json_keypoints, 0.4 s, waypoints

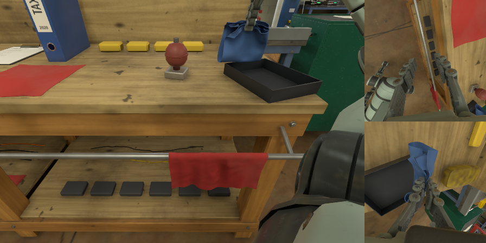R 421 -629 1034, 32 -38 -87, 53 -69 49, 4. L 651 103 1047, 24 -24 -94, 66 -67 35, 44. Camera 131 -62 1105, 58 -58 -58, -70 -71 0
{"right": {"points": [382.7, -584.5, 1138.8, 414.3, -621.2, 1028.3, 427.2, -637.8, 1040.1]}, "left": {"points": [621.8, 132.2, 1159.7, 672.3, 81.6, 1058.2, 630.1, 124.4, 1036.0]}}

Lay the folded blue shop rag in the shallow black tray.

{"right": {"points": [344.4, -633.3, 1126.5, 389.1, -664.5, 1019.1, 403.1, -674.2, 1029.6]}, "left": {"points": [620.7, 132.7, 1159.2, 672.3, 81.8, 1058.3, 630.1, 124.4, 1035.6]}}
